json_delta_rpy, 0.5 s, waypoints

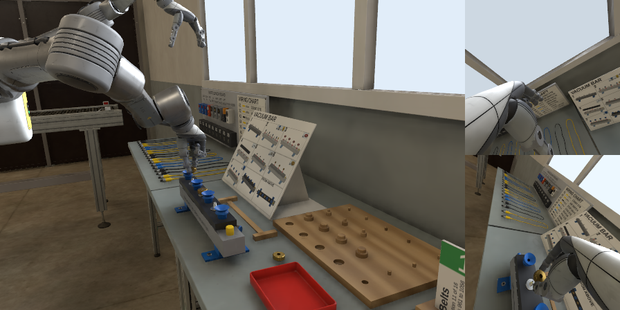R 522 -307 127, 1 0 -100, 79 62 0, 12, tips 15 31 134, 16 69 136, 7 48 68, -11 46 61. L 673 -29 506, 0 0 -100, -100 0 0, 104, tips 9 10 133, 25 -112 135, 6 -113 135, -11 -113 131. Camera 85 -1242 415, 51 82 -24, 84 -54 -5

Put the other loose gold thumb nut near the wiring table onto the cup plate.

{"right": {"position": {"x": -1.6, "y": -3.2, "z": -12.6}, "rotation": {"roll": -0.1, "pitch": 0.0, "yaw": 0.3}, "grip": 0.00, "thumb": {"thumb_x": 1.1, "thumb_y": 11.2, "thumb_z": -2.3}, "index": {"index_x": 2.2, "index_y": -11.4, "index_z": -3.2}, "middle": {"middle_x": 0.0, "middle_y": 0.1, "middle_z": 0.0}, "ring": {"ring_x": 0.0, "ring_y": -0.8, "ring_z": 0.6}}, "left": {"position": {"x": 0.6, "y": -0.3, "z": -0.4}}}
